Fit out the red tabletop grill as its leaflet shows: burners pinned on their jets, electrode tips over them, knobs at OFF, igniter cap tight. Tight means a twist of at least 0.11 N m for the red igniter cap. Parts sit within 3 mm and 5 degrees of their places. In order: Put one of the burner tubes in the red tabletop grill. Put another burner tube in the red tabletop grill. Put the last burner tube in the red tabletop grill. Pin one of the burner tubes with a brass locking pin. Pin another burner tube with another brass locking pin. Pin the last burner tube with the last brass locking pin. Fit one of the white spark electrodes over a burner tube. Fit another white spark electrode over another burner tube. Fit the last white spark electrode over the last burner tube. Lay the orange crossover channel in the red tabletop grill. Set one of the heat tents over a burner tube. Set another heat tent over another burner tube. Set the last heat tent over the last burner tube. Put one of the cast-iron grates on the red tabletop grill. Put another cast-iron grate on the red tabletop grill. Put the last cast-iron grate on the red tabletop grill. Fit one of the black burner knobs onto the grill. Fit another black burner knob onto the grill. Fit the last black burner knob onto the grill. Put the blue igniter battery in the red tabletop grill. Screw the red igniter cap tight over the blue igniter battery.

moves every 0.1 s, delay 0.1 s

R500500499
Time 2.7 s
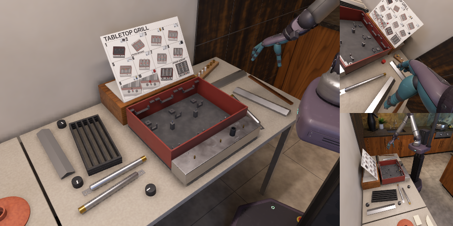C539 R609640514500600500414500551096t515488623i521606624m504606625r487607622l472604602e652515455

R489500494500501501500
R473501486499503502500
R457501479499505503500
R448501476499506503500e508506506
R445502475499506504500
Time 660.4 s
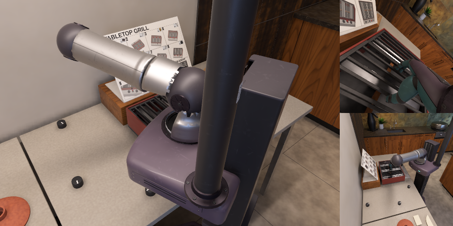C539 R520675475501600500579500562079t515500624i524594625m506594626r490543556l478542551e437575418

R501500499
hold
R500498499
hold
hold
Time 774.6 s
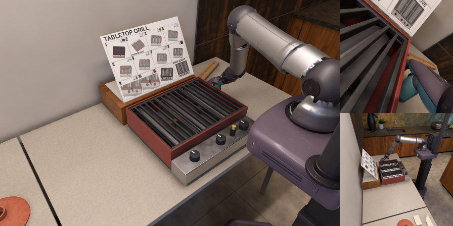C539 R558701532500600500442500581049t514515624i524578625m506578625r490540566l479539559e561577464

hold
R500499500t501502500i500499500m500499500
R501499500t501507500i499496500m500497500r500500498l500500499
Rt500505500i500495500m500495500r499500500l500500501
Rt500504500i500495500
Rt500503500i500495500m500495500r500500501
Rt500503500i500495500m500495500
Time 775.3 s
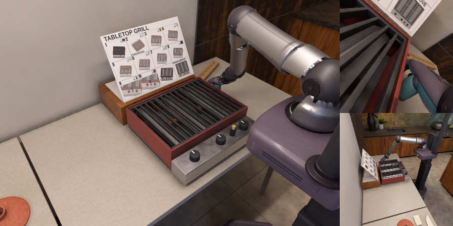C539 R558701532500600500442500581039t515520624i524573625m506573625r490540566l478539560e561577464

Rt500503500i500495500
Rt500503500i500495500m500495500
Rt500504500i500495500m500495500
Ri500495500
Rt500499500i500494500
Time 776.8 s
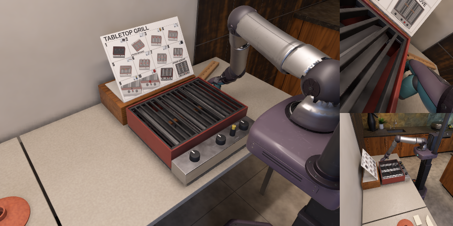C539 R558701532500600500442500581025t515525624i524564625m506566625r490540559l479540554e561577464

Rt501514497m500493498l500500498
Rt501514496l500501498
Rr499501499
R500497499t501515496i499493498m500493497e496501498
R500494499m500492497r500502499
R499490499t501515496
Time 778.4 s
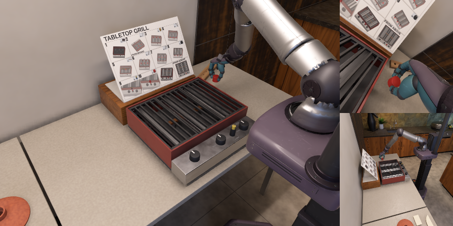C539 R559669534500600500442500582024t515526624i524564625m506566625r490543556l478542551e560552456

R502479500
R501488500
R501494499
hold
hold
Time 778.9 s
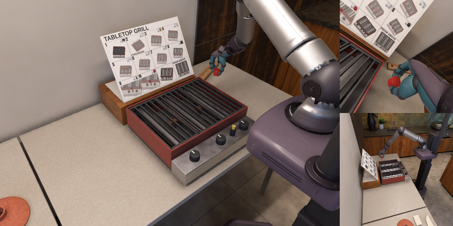C539 R560664534500600500442500581024t515526624i524564625m506566625r490543556l478542551e561549455

hold
R502499494500492500500
R502498488500484500500
R504497484500478500500t502516496
R504497482500476500500
R504498482500476500500
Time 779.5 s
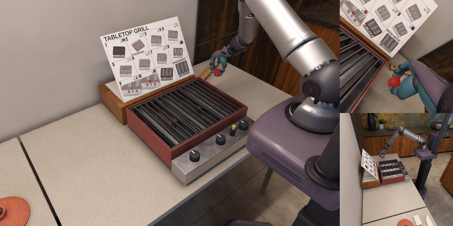C539 R560663530500600500429500571024t515526624i524564625m506566625r490543556l478542551e563548455

R503498483500476500500
R503497483500476500500
R503497483500476500500
R504497483500476500500
R504497484499475501500
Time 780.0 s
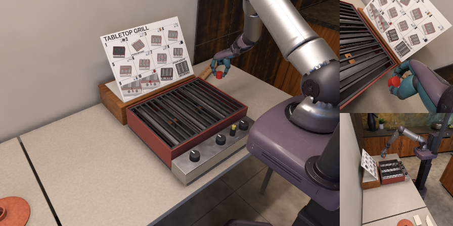C539 R561662524501600500410500544024t516526624i524564625m506565625r490543556l478542551e566548457

R503497484499475501500
R503497484499475500500
R502497482500476500500
R501498481500475500500
R501498480500475500500
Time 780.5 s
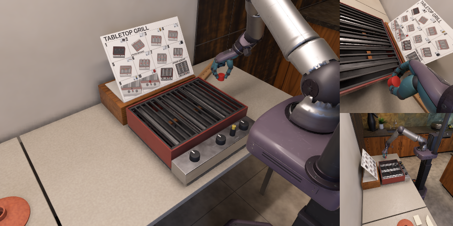C539 R562662517500600500401500510024t516526624i524564625m506565625r490543556l478542551e568549458

R501498479500475500500
R501497479500475500500
R501498479500475500500
R501498480499475500500
R501499480499475500500
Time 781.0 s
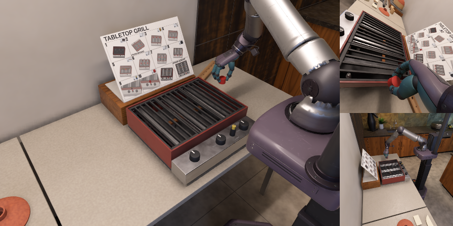C539 R562661510500600501402500479024t516526624i524564625m506565625r490543556l478542551e567550458

R501498480499475500500
R501498480500474500500
R500498479500474500500
R500498479500475500500
R501498479500475500500
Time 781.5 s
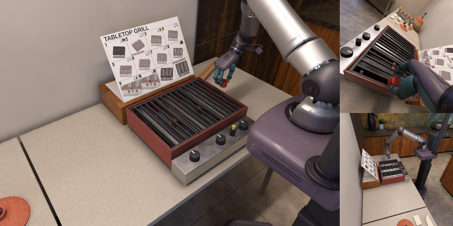C539 R562661502500600501416500446024t516526624i524564625m506565625r490543556l478542551e565550458

R502498480499475500500
R501499480499475500500
R501499481500475500500
R501499480500475500500
R501498479500475500500
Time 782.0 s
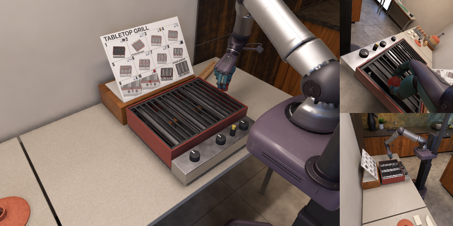C539 R562660494500600500442500418024t516526624i524564625m506565625r490543556l478542551e559550455

R501499479500476500500
R500499479500476500500
R500499480500476500500
R500499481500477499500
R500499486499483499500
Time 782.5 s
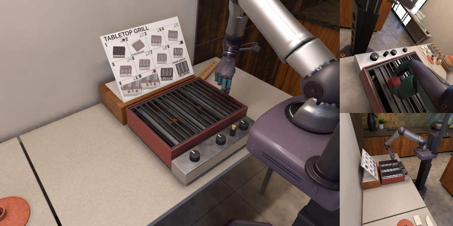C539 R562660486499600501473500404024t516526624i524564625m506565625r490543556l478542551e554548450

hold
hold
R501500499
hold
hold
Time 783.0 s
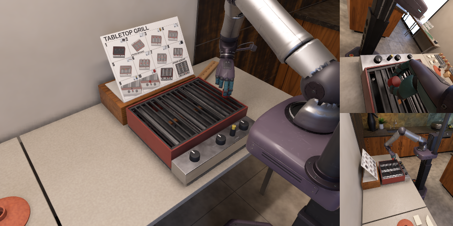C539 R562660483500600500484500401024t516526624i524564625m506565625r490543556l478542551e552548449

R501500493500493500500
R502500486500485500500
R501500481500479501500
R500499479501476501500
R501499479500476500500e480494481
R501500479500476500500e474498477
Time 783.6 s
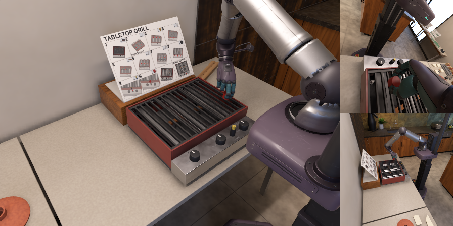C539 R562660478500600500503500400024t516526624i524564625m506565625r490543556l478542551e549546446

R501500479500476499500e470501474
R500501479500476500500e469503470
R501500479500475500500e470504468
R501500480500476500500e470505466
R502499480500476500500e471505465
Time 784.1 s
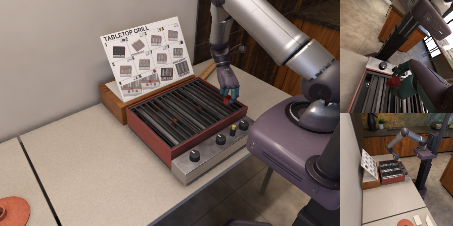C539 R562661470500600500536500407024t516526624i524564625m506565625r490543556l478542551e538545435

R502499481500476500500e473505464
R503500482500476500500e475506464
R503500483500476500500e476508463
R504501484500476499500e477509463
R504501485500477499500e479510462
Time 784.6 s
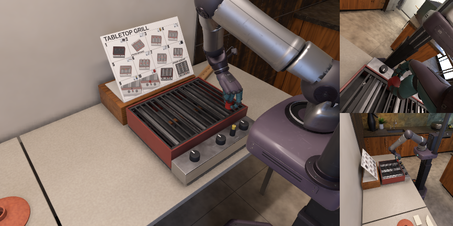C539 R563661462499600500568500426024t516526624i524564625m506565625r490543556l478542551e525548418

R504502485500477500500e480511462
R504502486499477500500e482512461
R504501486499477500500e483512460
R504501486500477500500e486511459
R504500486500477500500e490506461
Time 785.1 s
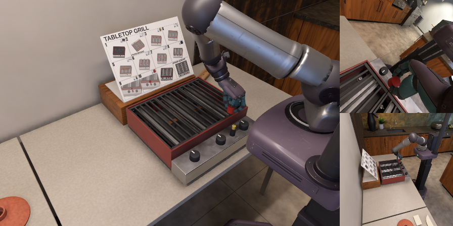C539 R564662457500600499586500449024t516526624i524564625m506565625r490543556l478542551e519551406

R504501486500476500500e492506461
R504501485500476500500e493506461
R504501485500477500500e495504462
R504501485500477500500
R504502485500477500500
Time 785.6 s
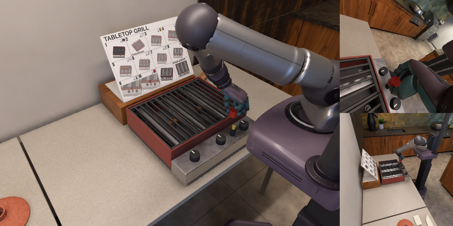C539 R565662451500600499598500480024t516526624i524564625m506565625r490543556l478542551e516554390

R504502485499477500500t500516496e502498468
R504503486500478500500e501504467
R503509491500484500500e498510477
R502515495
R501515499
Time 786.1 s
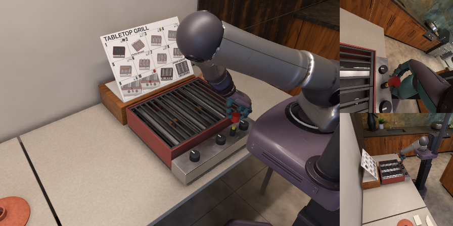C539 R566664445500600499599500512024t515526624i524564625m506566625r490543556l478542551e515555377

R501510500
hold
hold
hold
hold
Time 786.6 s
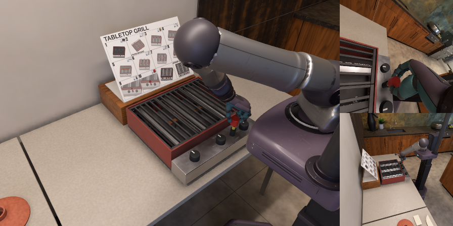C539 R566667445500600499599500513024t515526624i524564625m506566625r490543556l478542551e515557378

hold
hold
R502500501
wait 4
R501502500500500499500
R501505500
R501507500
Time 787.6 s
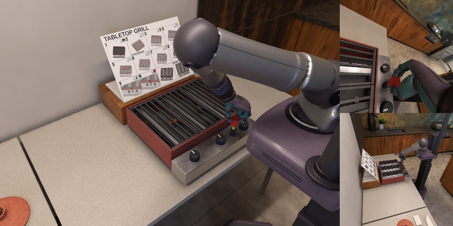C539 R566668445501600499599499513024t515526624i524564625m506566625r490543556l478542551e514558378

R502507500
R502507500
R502507500
R502507500
R502506500
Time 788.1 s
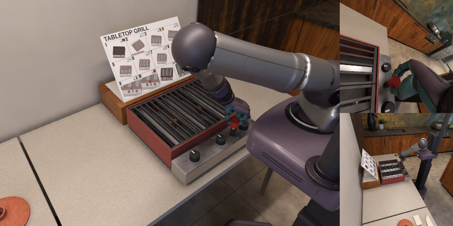C539 R566671445501600498599499513024t515526624i524564625m506566625r490543556l478542551e514560379

R502505500
R502504500
hold
R501501500
hold
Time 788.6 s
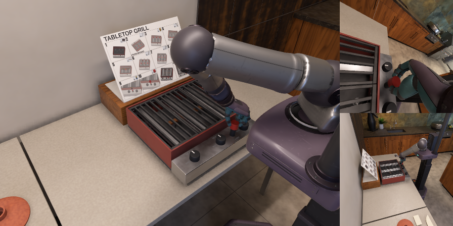C539 R566673446501600498599499513024t515526624i524564625m506566625r490543556l478542551e513561380

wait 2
R500500499
Rt502516496m500491497
R500502499
R501503499
R501504499
R501504500
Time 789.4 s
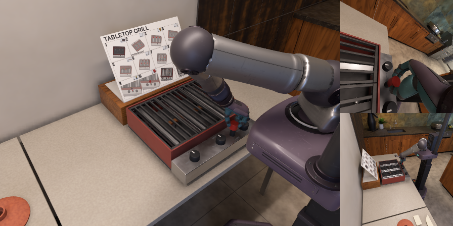C539 R566674445501600498599499513024t516526624i524564625m507565625r490543556l478542551e513562380

R501503500
hold
hold
hold
hold
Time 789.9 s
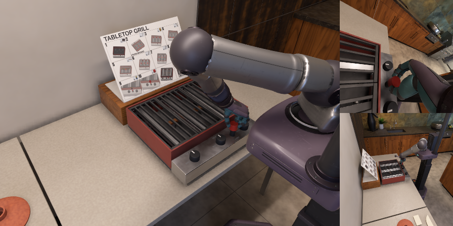C539 R566674445501600499599499513024t516526624i524564625m507565625r490543556l478542551e513563380

R501502500500507500500
R502502500500515500500
R502502500500522500500
R502502500500525500500
R501501501500525500500
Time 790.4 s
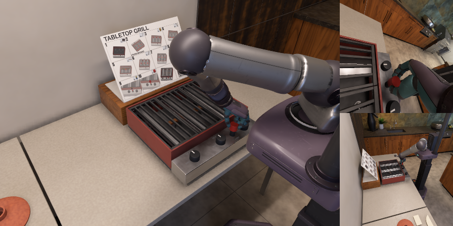C539 R566675445502600498600498497024t516526624i524564625m507566625r490543556l478542551e512564382

R501500500500525500500
R501500500500525501500
R501500500500525501500
R502501500500525500500
R501501500500525500500
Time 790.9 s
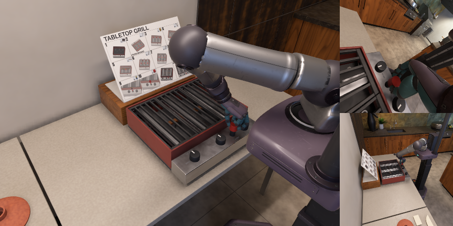C539 R566675445501600498592499460024t516526624i524564625m507566625r490543556l478542551e512566393

R501500500500525500500
R501500500500525501500
R501500500500525501500
R501501500500525500500
R501501500500525500500
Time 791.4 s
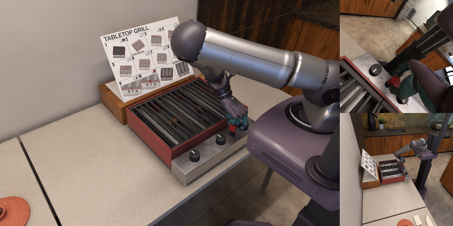C539 R566675445500600498575499434024t516526624i524564625m507566625r490543556l478542551e513566401

R501500500500525500500
R502500500500522501500
R501500500500519501500
R501500500500514500500
R501500500500511500500
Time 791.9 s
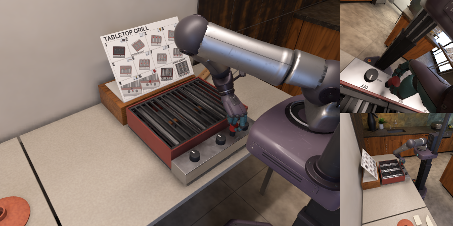C539 R566675445500600498551499414024t516526624i524564625m507566625r490543556l478542551e516566410

R501500500500507500500
hold
hold
hold
R502500500500501500500
hold
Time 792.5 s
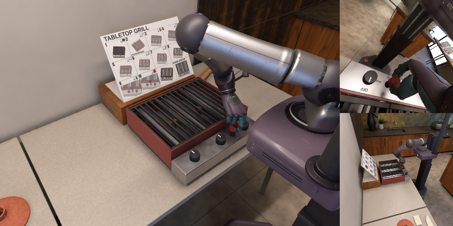C539 R566675445500600498544499410024t516526624i524564625m507566625r490543556l478542551e516566413

hold
R502501500500508500500
R502501500500515500500t500516496i499493498m499491496
R501501500500522501500e506503518
R501502500500524501500e507503520
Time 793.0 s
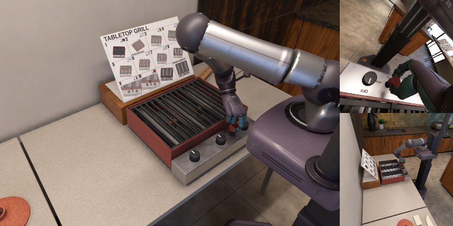C539 R566675445500600498537499407024t516526624i524564625m506566625r490543556l478542551e517566415

R501502500500525500500
R501502500500525500500
R501501500500525500500
R501501500500525501500
R501501499500525501500
